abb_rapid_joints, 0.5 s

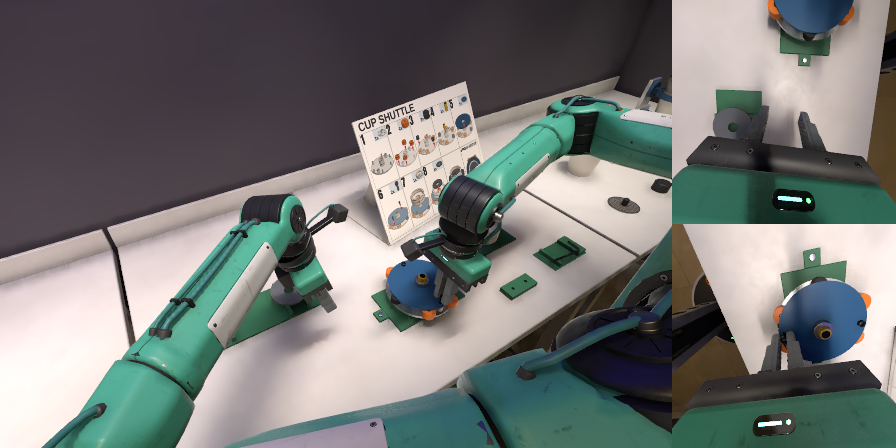R joints 80 5 -94 112 -101 89 14, 378 96 932, 0 0 -100, 100 5 0, 9. L joints 57 70 -65 119 94 -77 -51, 471 299 947, -3 -35 -94, -100 9 0, 44. Torso joints 664. Base. Camera 80 485 1471, 68 -36 -64, -47 -88 0
T_ROB_R: MoveAbsJ [79.8,5.0,-94.3,111.5,-101.4,88.9,14.2], vmax, fine, tool0;
T_ROB_R: g_MoveTo 9.1;
T_ROB_L: MoveAbsJ [57.4,70.4,-64.8,118.6,93.6,-76.8,-51.4], vmax, fine, tool0;
T_ROB_L: g_MoveTo 44.2;
Set_torso [664.3];
Set_base [0.0,0.0,0.0];

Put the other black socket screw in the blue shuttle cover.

T_ROB_R: MoveAbsJ [79.4,5.1,-94.8,111.4,-102.0,88.5,14.1], vmax, fine, tool0;
T_ROB_R: g_MoveTo 6.8;
Set_base [0.0,-0.1,0.0];
